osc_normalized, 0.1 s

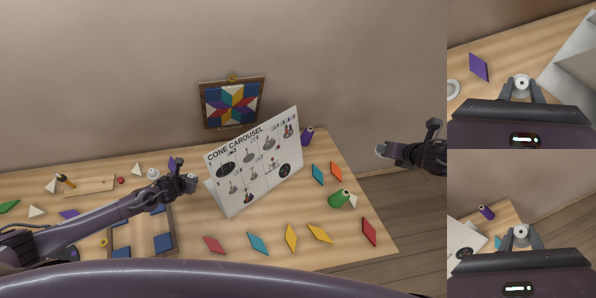R 566 -508 260, 67 -9 -74, -13 -99 0, 32. L 503 172 59, 62 -17 -77, -27 -96 0, 33. Base. Camera 126 4 830, 57 5 -82, 8 -100 0

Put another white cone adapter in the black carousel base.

[-0.032, 0.018, 0.011, 0.000, 0.000, 0.000, 1.00, 0.000, -0.001, 0.038, -0.005, 0.001, -0.028, 1.00, 0.000, 0.000, 0.000]
